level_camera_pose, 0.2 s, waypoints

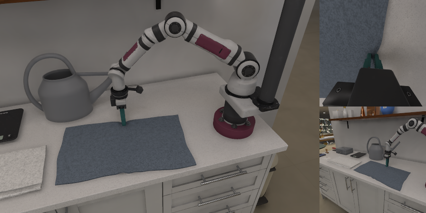R -167 703 836, 0 100 0, -16 0 99, 10. Camera 1628, -1 60 80, 100 1 0
R458676459500600500484500599010

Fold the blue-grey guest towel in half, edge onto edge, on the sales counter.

R458676458500600500484500599007
